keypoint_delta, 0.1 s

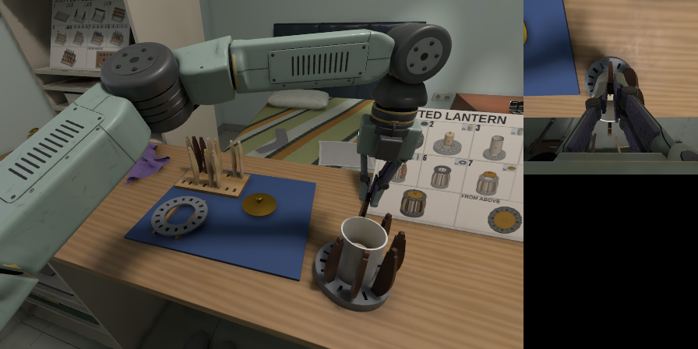R 203 298 364, 0 100 0, 95 0 -31, 7. Base. Camera 1265, -1 57 82, 100 2 0

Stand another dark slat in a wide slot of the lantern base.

R500501501507501497493501501 B500500500
